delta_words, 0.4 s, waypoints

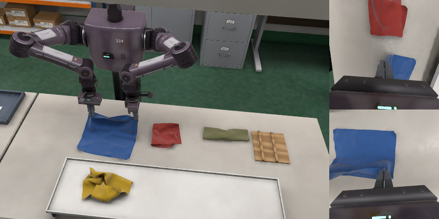R -347 1198 1113, -1 99 -15, -100 0 8, 3. L -112 1199 1095, 8 99 -7, -7 -7 -100, 2. Base. Camera 2130, 2 72 69, 100 -3 0

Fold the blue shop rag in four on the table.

R right 0 tipaway 0 open 3 L left 1 away 1 open 1 B500500500
